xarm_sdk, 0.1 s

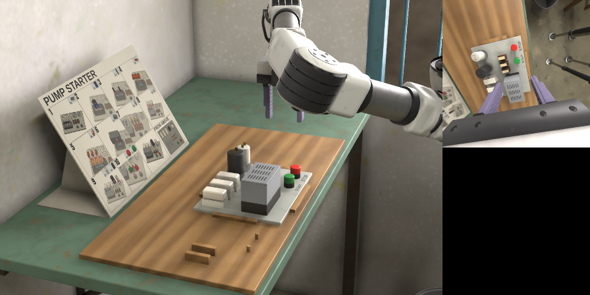R 618 -23 203, 0 0 -100, -99 -16 0, 60. Camera -36 1311 791, 48 -78 -41, -86 -51 -3
arm.set_servo_cartesian([618.4, -22.6, 202.6, 179.7, -0.1, -80.6])
arm.set_gripper_position(461)

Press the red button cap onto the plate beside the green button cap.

finish()
